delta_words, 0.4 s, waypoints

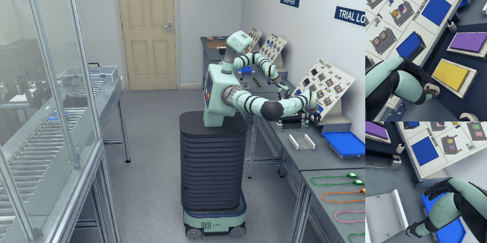R 668 736 1327, 0 100 0, 83 0 55, 66, tips 13 0 105, 18 78 105, 3 78 105. L 634 750 1702, 0 100 0, -95 0 32, 10, tips 13 -27 104, 18 -48 105, 4 -50 106. Base. Camera 877, -1 47 88, 100 3 0

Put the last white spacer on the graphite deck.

R near 1 tipaway 0 open 1t500500500i500500500m500500500 L left 52 up 22 near 151 cw 8 close 10t500487496i499506498m500506497 B500500500
